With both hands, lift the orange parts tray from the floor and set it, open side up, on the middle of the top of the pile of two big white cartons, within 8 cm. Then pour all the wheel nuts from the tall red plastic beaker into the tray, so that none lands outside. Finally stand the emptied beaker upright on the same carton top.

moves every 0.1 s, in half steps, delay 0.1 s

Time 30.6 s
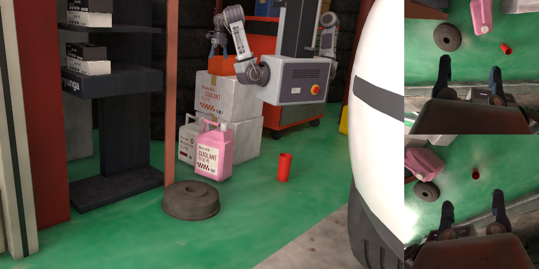C519 R622563765500600500590500544072e664504721 L526557717500600500590500544071e537503659

R484626502
R484634500
R482636501
R484638500
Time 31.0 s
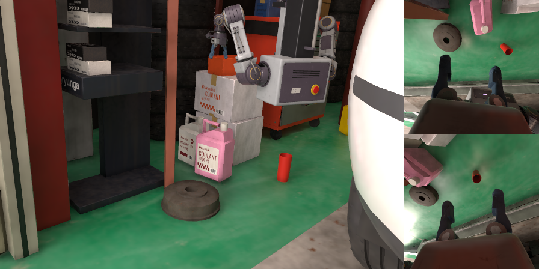C519 R619583765501600500590500544072e666510732 L526557718500600500590500544071e537503659

R484638502
R485640498
R488640495
R496638485507500504500e471570557
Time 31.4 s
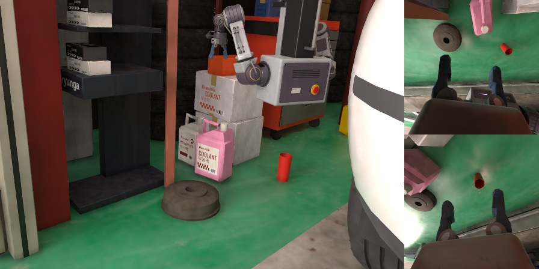C519 R616607766501600499590500544072e661518743 L526557718500600500590500544071e537503659

R504636476514500507500
R515632463521500511500
R527626452524498514500
R536616439529498515500
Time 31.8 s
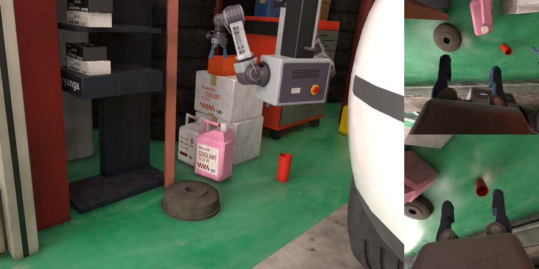C519 R616630763498600505590499544072e656530752 L526557718500600500590500544071e537503660

R546606430533500516500
R552596420536500518500
R556588415538500519500e464626530
R562582412540500520500e458658519
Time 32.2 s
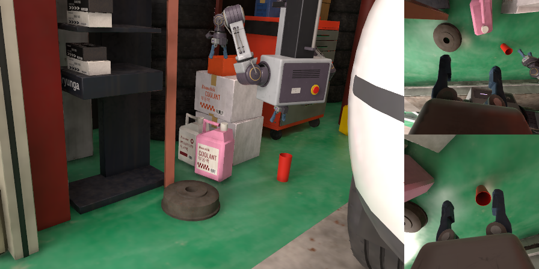C519 R623649752489597523590499544072e652544758 L526557718500600500590500544071e537503660

R561580410540500520500e489704507
R557582411541500522500e520728482
R556586413541498522500
R555594419542498520500
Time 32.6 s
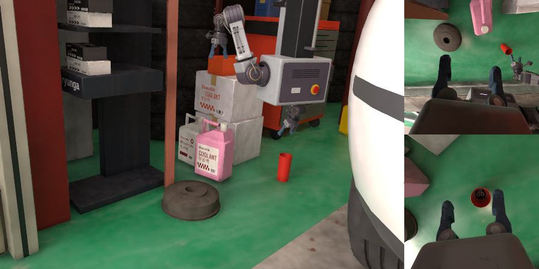C519 R633663738479587544590500543072e649574761 L526557718500600500590500544071e537503660

R551602425542498518500
R543610435540500519500
R535618443538498517500
R528624456533498516500
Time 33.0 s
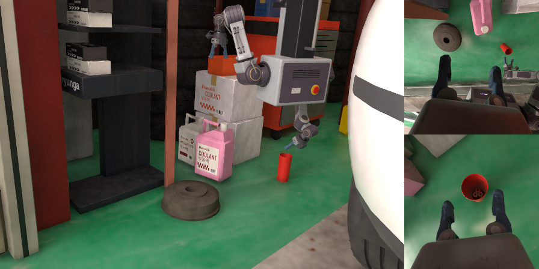C519 R642680726470572563590499543072e649605747 L526557718500600500590500544071e537503660

R520626466531498515500
R512618476524500512500
R506606484519500510500
R502586491512500507500
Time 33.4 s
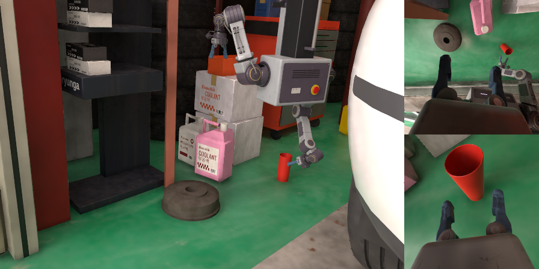C519 R646702720464555576590499544072e647623722 L526557717500600500590500544071e537503660

R500568494
R499542496
hold
hold
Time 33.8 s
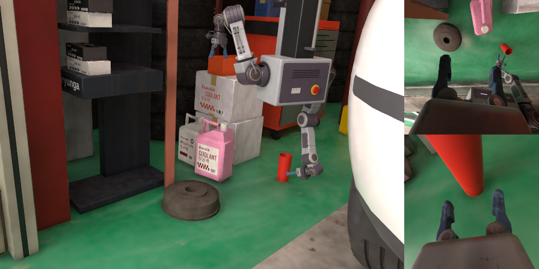C519 R646714718462548579590500544072e651629704 L526557717500600500590500544071e537503660

hold
hold
hold
R494508516500500500500
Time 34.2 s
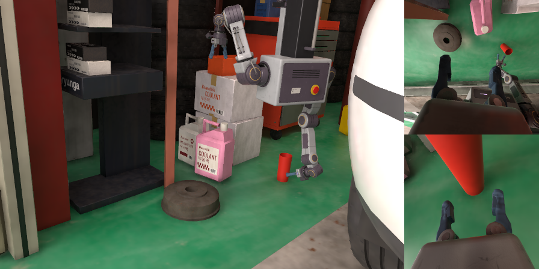C519 R646715718462549578590500544072e651629703 L526557718500600500590500544071e537503660

R484514535
R476516552
R474514558
R473510557
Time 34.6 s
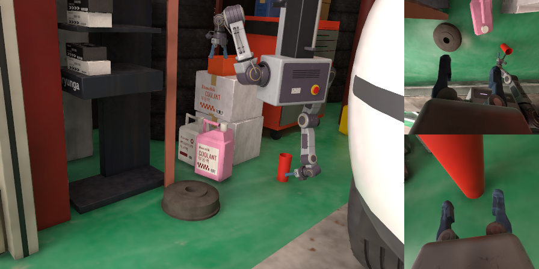C519 R644717723462549578590500544072e650629703 L526557717500600500590500544071e537503660

R476506552
R480502542
R483500538
R485500531
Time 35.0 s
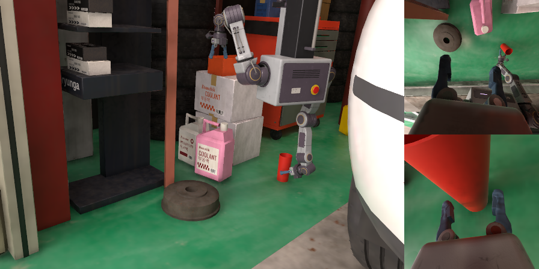C519 R640718732462549578590500544072e649628706 L526557718500600500590500544071e537503660

R488500524
R492500517
R495500512
R498500507
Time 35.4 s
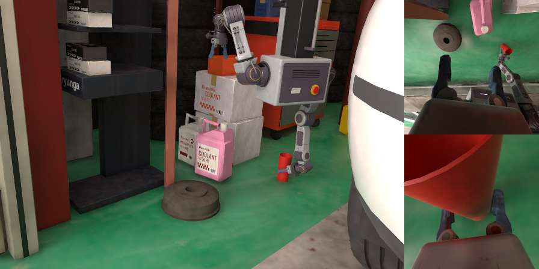C519 R637718736462549578590500544072e648628708 L526557718500600500590500544071e537503660

hold
hold
R499500502500500500490
R501500502500500500490
R500500500500500500490
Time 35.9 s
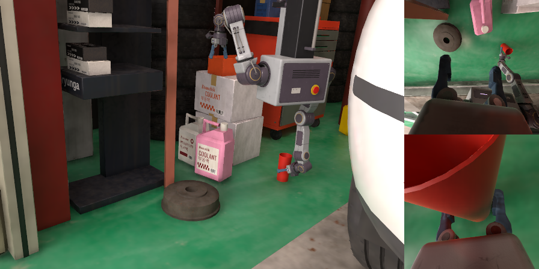C519 R637718737462549578590500544072e647628709 L526557717500600500590500544071e537503660

R500500500
hold
hold
hold
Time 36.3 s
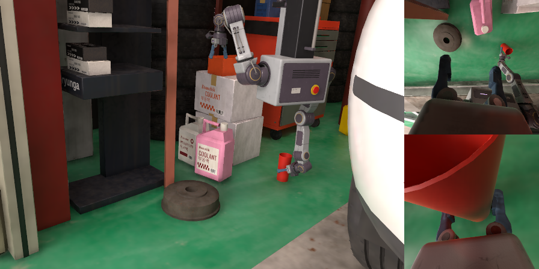C519 R637718737462549578590500544070e647628709 L526557718500600500590500544071e537503660

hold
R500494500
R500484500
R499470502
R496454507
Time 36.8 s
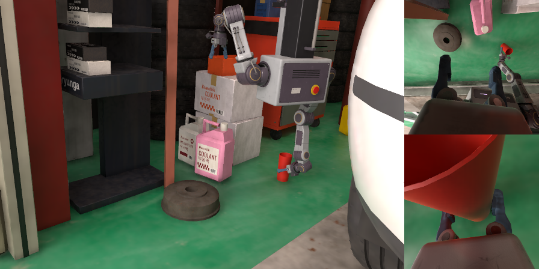C519 R637717737462550578590500544070e646627711 L526557717500600500590500544071e537503660

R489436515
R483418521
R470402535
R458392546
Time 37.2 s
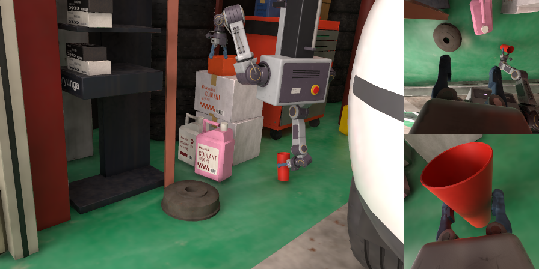C519 R636708738462550578590500544072e641622723 L526557717500600500590500544071e537503660

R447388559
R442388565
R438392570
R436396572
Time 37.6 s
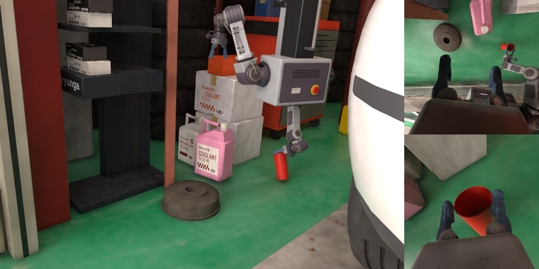C519 R629689747463550578590500543072e638608741 L526557718500600500590500544071e537503659

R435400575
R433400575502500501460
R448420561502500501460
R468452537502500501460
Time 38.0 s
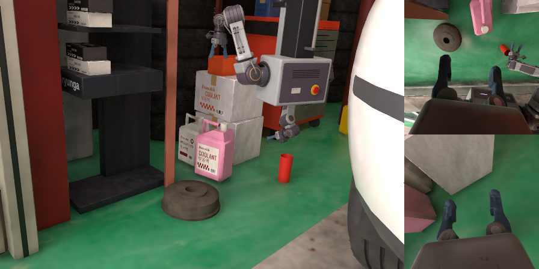C519 R618672759462550578590500544062e636591752 L526557718500600500590500544071e537503659

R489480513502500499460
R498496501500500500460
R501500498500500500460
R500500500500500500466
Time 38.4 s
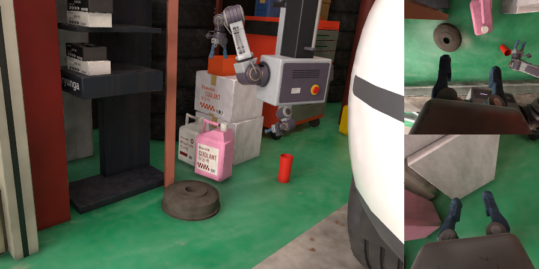C519 R614666763462549578590500543034e636584755 L526557718500600500590500544071e537503660

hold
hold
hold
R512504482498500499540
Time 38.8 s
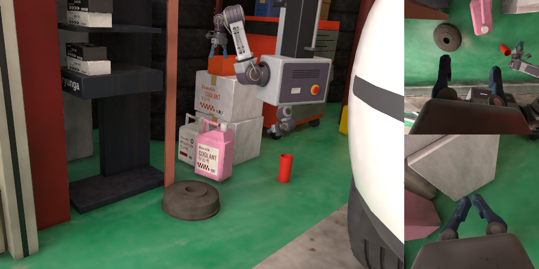C519 R614666763462549578590500544000e636584755 L526557718500600500590500544071e537503660

R524508465493500498540
R539514442488500495540
R551520425483500492540
R563524407479500489540
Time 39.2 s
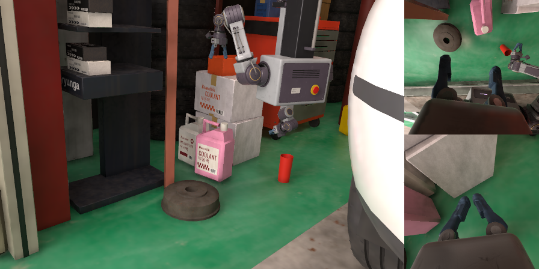C519 R618667758463552577590500543009e639586755 L526557718500600500590500544071e537503660

R570528395476500488540
R573528390474500488540
R574530388474500488537
R574530388479500491500
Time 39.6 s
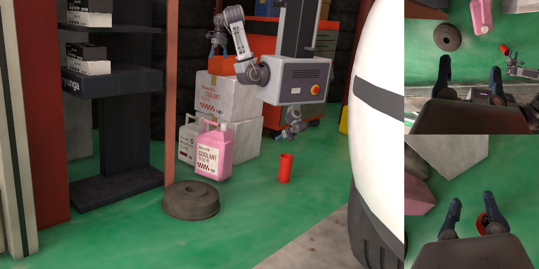C519 R629672742467564569590500543044e645593754 L526557718500600500590500544071e537503660

R573534390483500492500
R568548397
R559568410
R545594435505500503500
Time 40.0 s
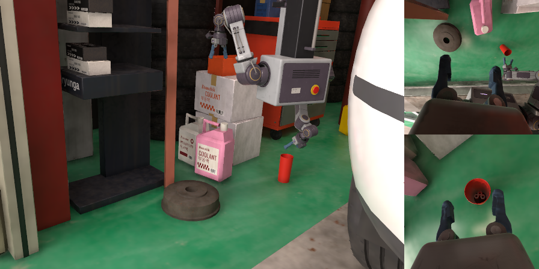C519 R641677724470572562590500543072e649604747 L526557718500600500590500544071e537503660

R528612458512500507500
R513624480521500511500
R504624493528500513500
R499608498528500513500
